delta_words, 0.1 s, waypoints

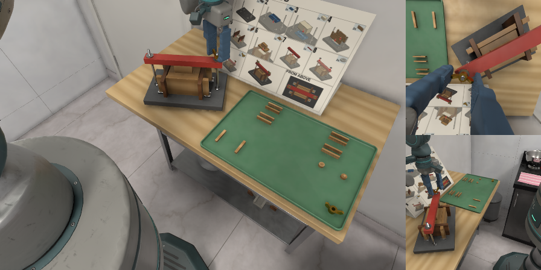R 8 445 657, 0 100 0, -59 0 81, 42. Camera 1412, -4 80 60, 100 5 0

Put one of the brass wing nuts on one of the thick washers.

R down 1 away 1 cw 5 close 6
